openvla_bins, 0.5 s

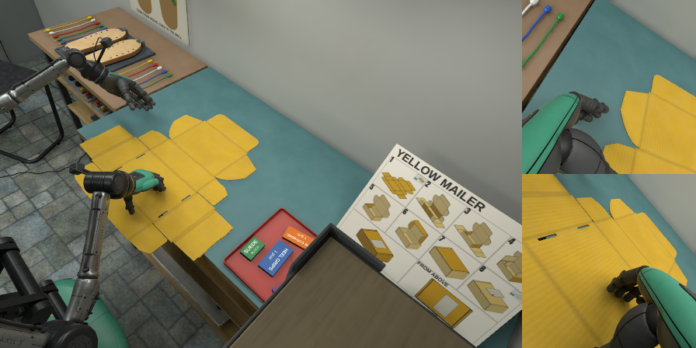R -337 67 959, -10 64 76, 38 -68 62, 80, tips 15 -1 124, 21 94 125, 4 94 125, -12 95 122, -27 94 107. L -385 -223 1096, 62 78 10, -20 29 -94, 96, tips 15 12 123, 21 -105 125, 3 -107 125, -13 -107 122, -28 -104 102. Base. Camera 826, 10 -64 -76

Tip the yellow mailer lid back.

128 131 131 139 137 122 214 128 128 128 128 128 128 128 128 128 128 128 128 128 128 128 134 114 136 62 130 105 255 128 128 128 128 128 128 128 128 128 128 128 128 128 128 128 128 128 128
